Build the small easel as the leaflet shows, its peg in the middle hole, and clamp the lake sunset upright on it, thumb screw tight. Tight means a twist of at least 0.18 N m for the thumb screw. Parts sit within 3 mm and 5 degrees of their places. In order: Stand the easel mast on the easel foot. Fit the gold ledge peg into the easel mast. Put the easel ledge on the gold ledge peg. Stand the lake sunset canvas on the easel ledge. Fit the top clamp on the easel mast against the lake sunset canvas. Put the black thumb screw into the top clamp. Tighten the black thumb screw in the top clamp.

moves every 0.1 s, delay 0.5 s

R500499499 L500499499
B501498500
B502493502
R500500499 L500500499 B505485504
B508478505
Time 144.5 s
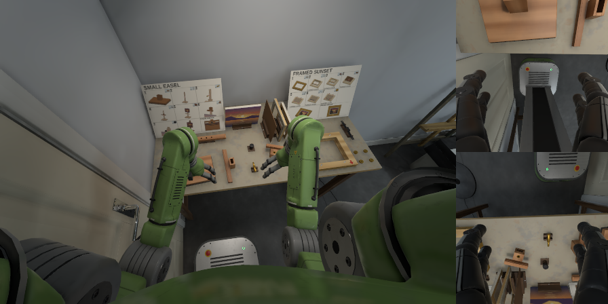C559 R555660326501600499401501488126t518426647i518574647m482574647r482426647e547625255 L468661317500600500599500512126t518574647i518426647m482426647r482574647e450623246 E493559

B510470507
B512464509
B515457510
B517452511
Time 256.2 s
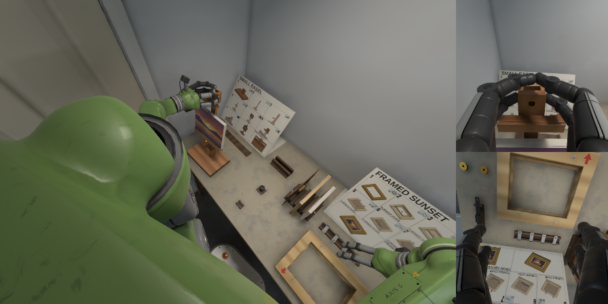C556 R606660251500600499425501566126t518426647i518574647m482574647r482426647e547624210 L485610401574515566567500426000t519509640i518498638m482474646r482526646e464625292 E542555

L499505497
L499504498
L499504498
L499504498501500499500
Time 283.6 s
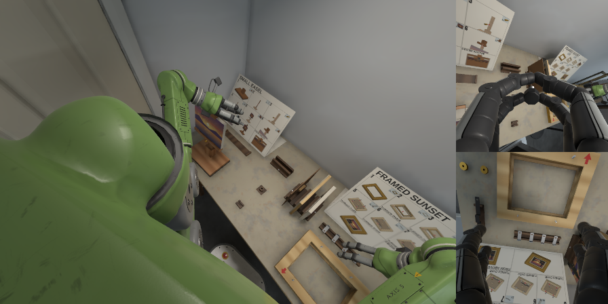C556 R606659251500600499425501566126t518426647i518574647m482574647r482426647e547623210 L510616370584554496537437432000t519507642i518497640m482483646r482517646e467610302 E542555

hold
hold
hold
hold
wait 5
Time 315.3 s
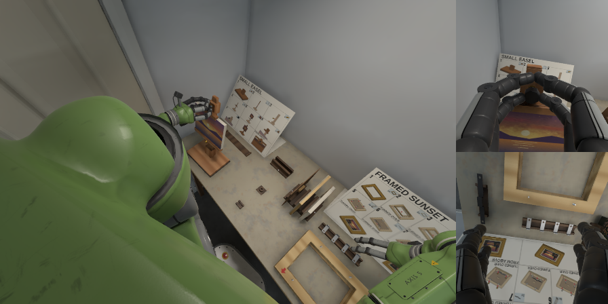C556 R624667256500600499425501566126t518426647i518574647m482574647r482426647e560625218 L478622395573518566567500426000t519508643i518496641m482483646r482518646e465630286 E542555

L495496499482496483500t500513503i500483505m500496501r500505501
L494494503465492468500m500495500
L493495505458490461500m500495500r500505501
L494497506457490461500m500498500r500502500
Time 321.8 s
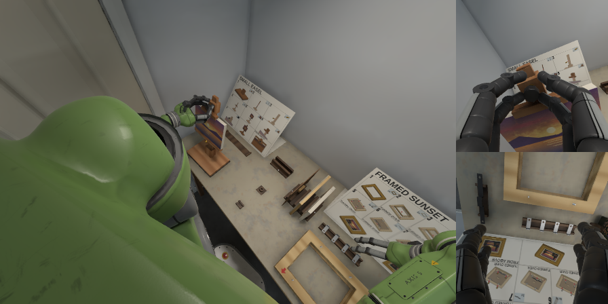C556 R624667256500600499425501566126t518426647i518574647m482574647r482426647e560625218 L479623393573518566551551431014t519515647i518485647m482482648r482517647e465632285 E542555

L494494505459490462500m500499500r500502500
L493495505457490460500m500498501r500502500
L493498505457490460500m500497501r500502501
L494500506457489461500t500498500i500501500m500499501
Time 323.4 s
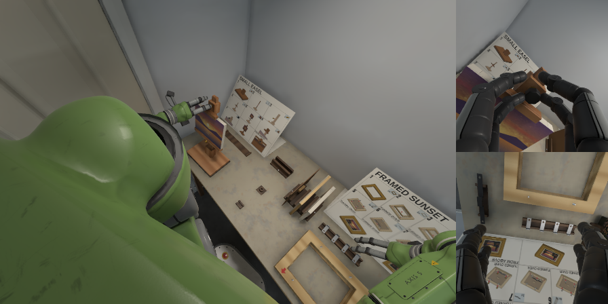C556 R624667256500600499425501566126t518426647i518574647m482574647r482426647e560625218 L476623397573517566557431455009t519513645i518488644m482483646r482519646e463626288 E542555

L506497493541510538500r500482494
L506499493542510539500t500498499i500502499m500516494r500483494
L506501493542510538500t500499499m500515494r500484494
L506503493542511538500i500501499
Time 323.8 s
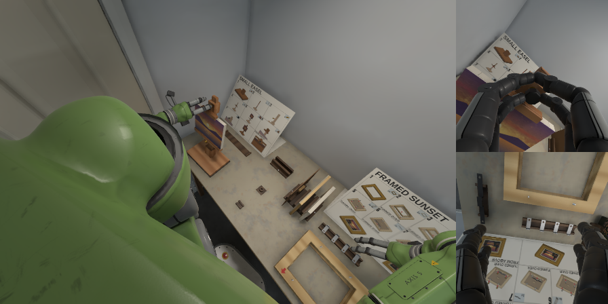C556 R624667256500600499425501566126t518426647i518574647m482574647r482426647e560625218 L476622397573518566559436451000t519508643i518496641m482484646r482519645e463626288 E542555

L505505493542511539500t500499500m500514495r500485495
L503506494538509535500i500501500
L499504495524506521500t500503501i500496502m500509497r500490497
L497500496504502504500t500509503i500488504m500501499r500499500
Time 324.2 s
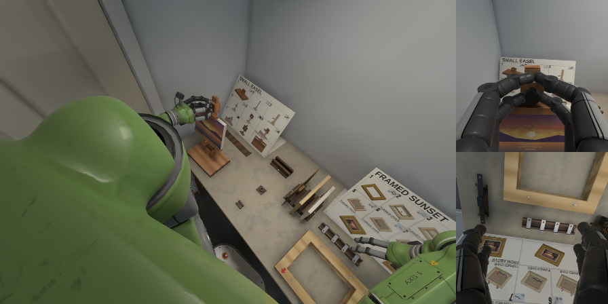C556 R624667256500600499425501566126t518426647i518574647m482574647r482426647e560625218 L479622395573518566566511425000t519509643i518496641m482483646r482519646e465630287 E542555

L495497499482496484500t500513503i500483505m500496500r500505501
L494494503466492469500m500496501r500505501
L494494505459490462500m500496501r500505501
L494496505458490461500m500498500r500502500
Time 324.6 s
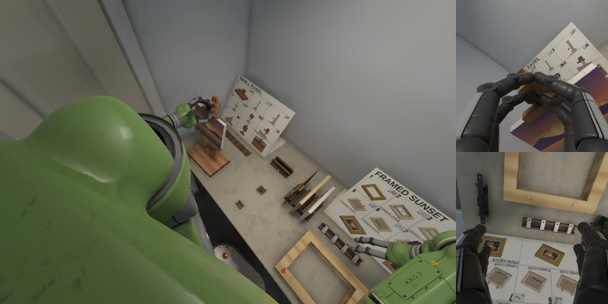C556 R624667256500600499425501566126t518426647i518574647m482574647r482426647e560625218 L480623393573517567532577445000t519509643i518495641m482482646r482518645e466634284 E542555

L494499505458490462500
L494500505459490462500i500501500m500502500r500499500
L496502506458489462500t500497499i500506498m500507498r500494498
L498503506462490466500t500498500i500503500m500503500r500498500
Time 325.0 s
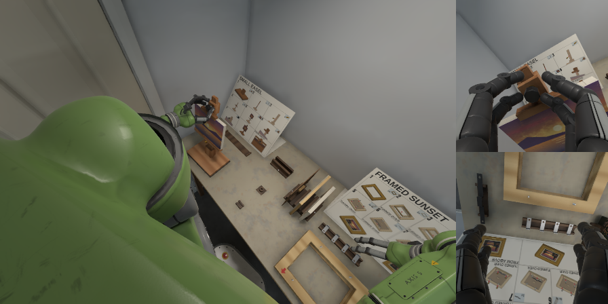C556 R624667256500600499425501566126t518426647i518574647m482574647r482426647e560625218 L479622393573518566554545428026t519522646i518480646m482479647r482522646e465633285 E542555

L499502504477494479500t500496500i500504500m500505500r500496500
Lt500497501i500503501m500499501r500502501
Lt500496500
L500499498500500500500t500499500i500503499m500504499r500496499
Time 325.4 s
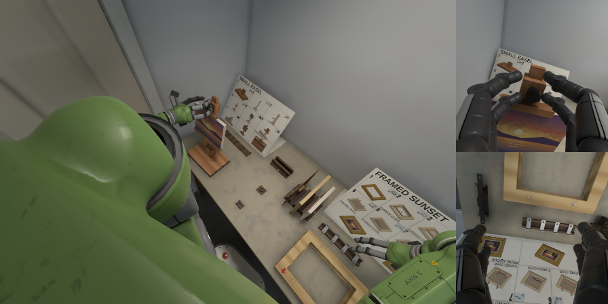C556 R624667256500600499425501566126t518426647i518574647m482574647r482426647e560625218 L476622395573517566567464435028t519522646i518479647m482478647r482522646e464629287 E542555

Lt500492497i500512495m500514495r500485495
Lt500486494i500521490m500524490r500475490
L499499499t500485493i500521489m500526488r500474488
Lt500493496i500511494m500523489r500476490
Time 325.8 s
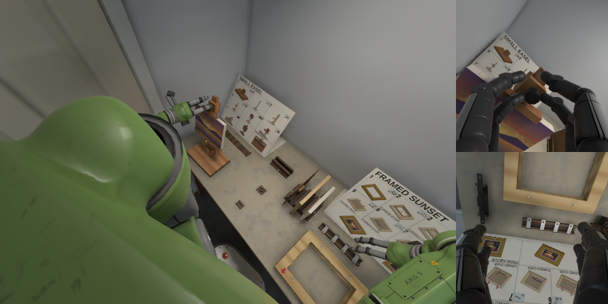C556 R624667256500600499425501566126t518426647i518574647m482574647r482426647e560625218 L476622397573518566557432454019t519518647i518483647m482482647r482521647e464627288 E542555

Lt500497498i500505498m500520491r500480492
L500499498504501504500t500499499i500503499m500517493r500482493
L502498496519504517500i500502500r500483494
L505497495533508530500t500498500m500516494
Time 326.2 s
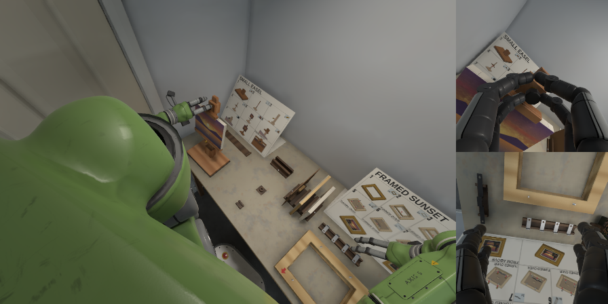C556 R624667256500600499425501566126t518426647i518574647m482574647r482426647e560625218 L476622397573518566557432455000t519509643i518497641m482484646r482519646e464627288 E542555

L506498493540510536500i500503499m500517493
L505499492541510538500t500497499r500482493
L505501492542510538500t500498499i500502499m500516494r500483494
L505503493541510538500t500500499i500500499m500514495r500485495
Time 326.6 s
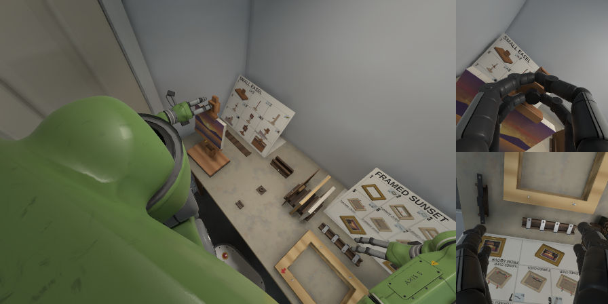C556 R624667256500600499425501566126t518426647i518574647m482574647r482426647e560625218 L476622397573518566560437450000t519510643i518497641m482484646r482519646e464627288 E542555

L504505493541510538500t500501500i500499500m500513495r500487495
L503506494537510534500i500498501m500512495r500488496
L500504495523506521500t500503501i500494502m500508497r500492497
L497500497504501504500t500508503i500487504m500500499r500499500
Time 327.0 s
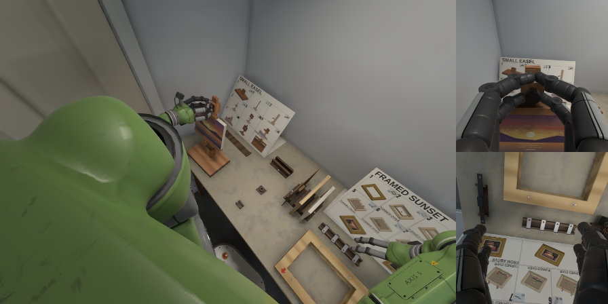C556 R624667256500600499425501566126t518426647i518574647m482574647r482426647e560625218 L479622395573518566566510425000t519509643i518497642m482484646r482519646e465630287 E542555

L495497499483496485500t500511503i500484504m500496500r500504501
L494495502467493470500i500487503m500495500r500505501
L494496504460491463500
L494497505459490462500r500502500
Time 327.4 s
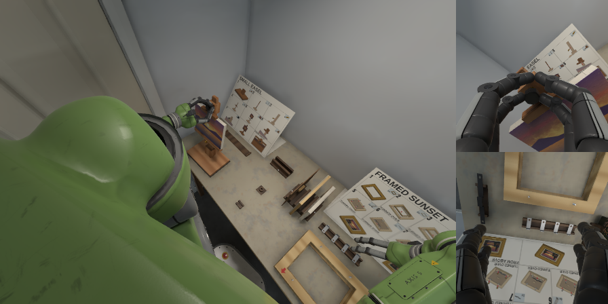C556 R624667256500600499425501566126t518426647i518574647m482574647r482426647e560625218 L480623393573517566534575443000t519511643i518495642m482482646r482518646e466634284 E542555

L494499505459490463500
L495500506459490462500r500499500
L496502506459490463500t500496499i500505499m500506499r500493498
L497503506463491466500t500497500i500502500m500502500r500497500
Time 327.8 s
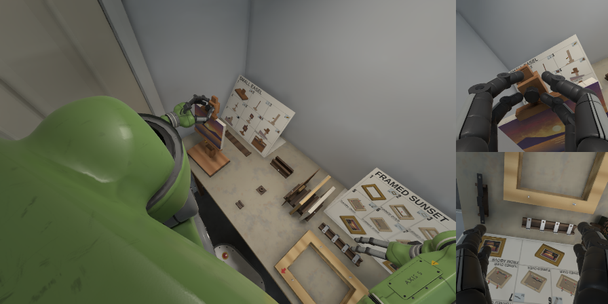C556 R624667256500600499425501566126t518426647i518574647m482574647r482426647e560625218 L478622393573518566554544428025t519521646i518480646m482478646r482522647e465633285 E542555

L498501503478494480500t500496500i500504500m500504500r500495500
L499500500492497493500t500496501i500503501m500504501r500502501
Li500504500
L500500498500500500500t499497499i500505499m500505499r500493498
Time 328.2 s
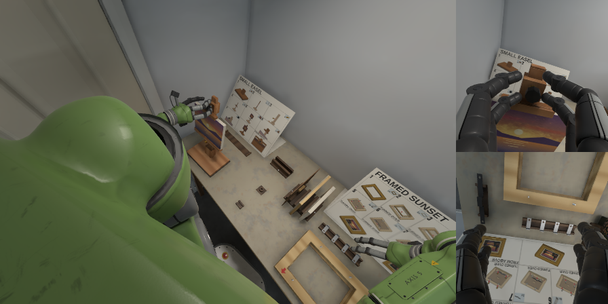C556 R624667256500600499425501566126t518426647i518574647m482574647r482426647e560625218 L477622396573517566567464435028t519522647i518478646m482477646r482522647e464629287 E542555

Lt499491495i500514494m500514493r500481493
L501499499504501503500t500488493i500518491m500520490r500476490
L503497497518504517500t500492496i500512494m500516492r500480492
L504496495533508530500t500498500i500504499m500515494r500482493
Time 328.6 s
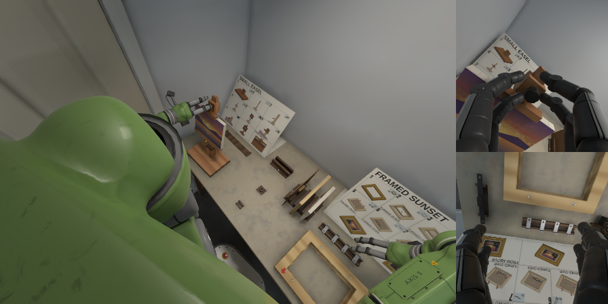C556 R624667256500600499425501566126t518426647i518574647m482574647r482426647e560625218 L476623397573518566558433454018t519517647i518482647m482482647r482520647e464627288 E542555

L505497493540510536500t500499500i500502499
L506499493541510537500
L506500493540510537500i500502500m500514495r500483494
L505502493541510537500t500499500i500501500m500513495r500484494
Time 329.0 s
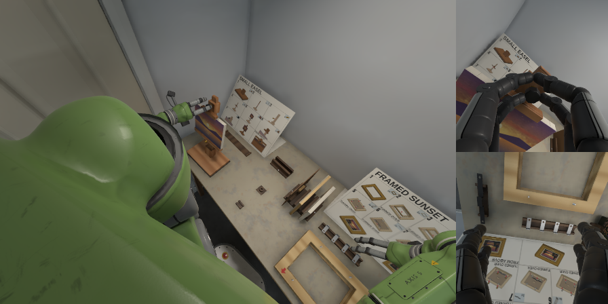C556 R624667256500600499425501566126t518426647i518574647m482574647r482426647e560625218 L476623397573517566560438450000t518508642i518495641m482484646r482518646e464627288 E542555

L504503493541510536500t500500501i500501500r500485495
L503504494536509533500i500500499m500513495r500486495
L501502496522506521500t500501500i500499500m500512496r500487496
Lt500507503i500490505m500503501r500498501
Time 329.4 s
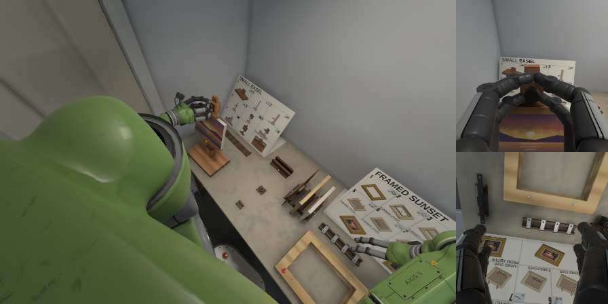C556 R624667256500600499425501566126t518426647i518574647m482574647r482426647e560625218 L479622395573518566566510425000t518508643i518495641m482483646r482518646e465630287 E542555

L499500499502500501500m500504501
hold
L500500499m500506500r500497500
L500499499t500504500i500496500m500503499r500500499
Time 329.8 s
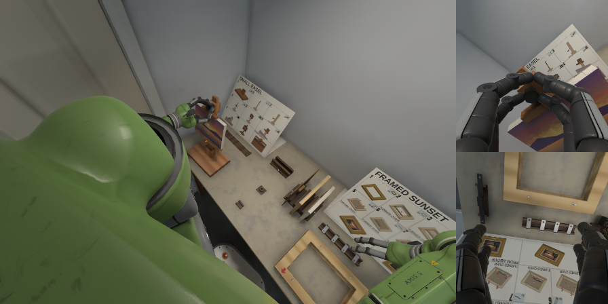C556 R624667256500600499425501566126t518426647i518574647m482574647r482426647e560625218 L480623393573518566535574442000t518509644i518494642m482482646r482517646e466634284 E542555

L499499498t500507500i500493500m500498498r500505499
L497498498496500496500r500505499
L496496500482496483500m500497498r500505499
L495494502468492471500i500498500m500497500r500505500
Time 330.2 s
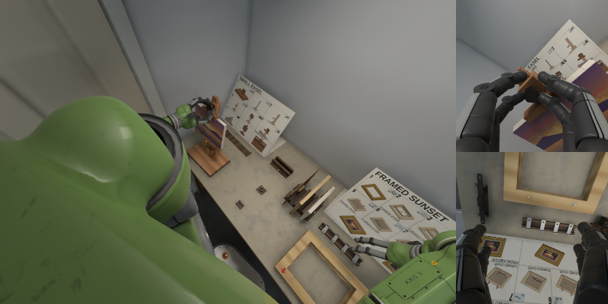C556 R624667256500600499425501566126t518426647i518574647m482574647r482426647e560625218 L480623392573517566532577444014t518515647i518485647m482481648r482517647e466634284 E542555

L494495504461491465500r500504500
L494497505460490463500r500501501
L495499506460490463500r500499501
L495501506460490463500t500499500i500501500m500501500r500497500
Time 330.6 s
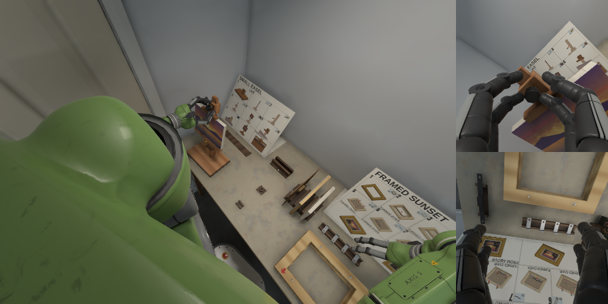C556 R624667256500600499425501566126t518426647i518574647m482574647r482426647e560625218 L479623392573517566536572441027t518522647i518479647m482480646r482520646e466634284 E542555

L496502506460490464500t500497499i500505499m500504499r500496499
L497503506463491467500t500492497i500512496m500511497r500489496
L499502503478495480500t500495500i500505500m500504500r500495500
L499500500492498493500i500502501m500498501r500502501
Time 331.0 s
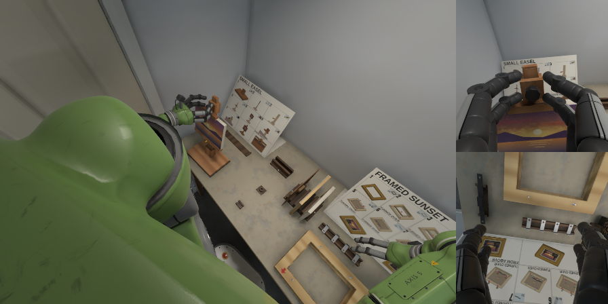C556 R624667256500600499425501566126t518426647i518574647m482574647r482426647e560625218 L478622394573518566566504425028t518522647i518478647m482478646r482524647e465631286 E542555

L499499499499499499500t500501502i500497502m500499501r500501501
Lt500493497i500512495m500513495r500487495
Lt500485493i500524488m500525489r500474489
Lt500484492i500525487m500527487r500472487
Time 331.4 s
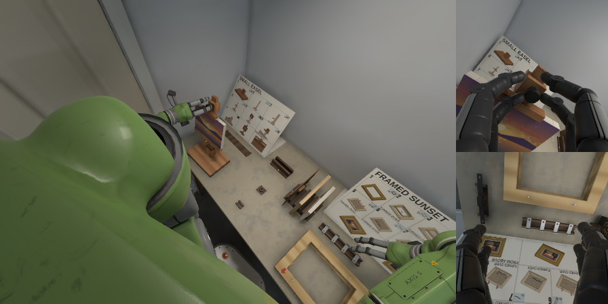C556 R624667256500600499425501566126t518426647i518574647m482574647r482426647e560625218 L476623397573518566559436451016t518517645i518485645m482482645r482519645e464627288 E542555

L500499498t500492496i500512494m500523490r500476490
L500499498504501503500t500496498i500506497m500520492r500479491
L502497496518504516500t500497499i500504498m500518493r500482493
L504496494532508529500t500498499i500503499m500516494r500483494
